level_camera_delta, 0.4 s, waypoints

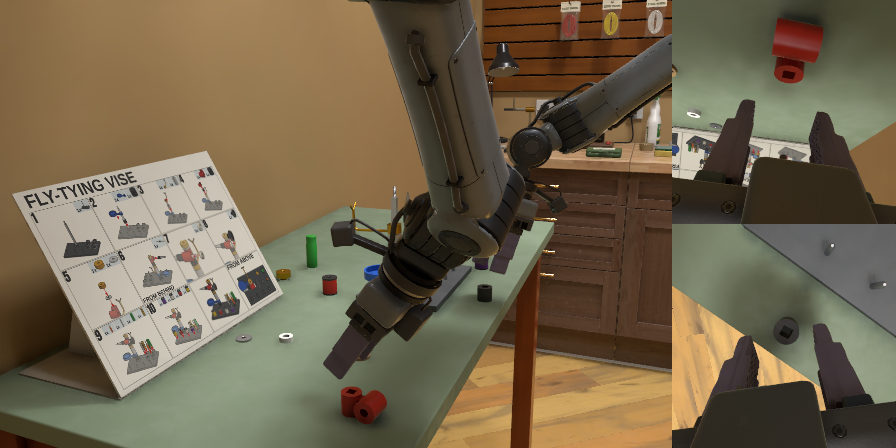R 262 354 1113, -32 94 -12, -33 0 94, 48. L 7 347 735, -49 82 29, -51 0 -86, 48. Base. Camera 424, -1 24 97, 100 3 0

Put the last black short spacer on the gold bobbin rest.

R489552498500500500500 L500503500500500500500 B500500500
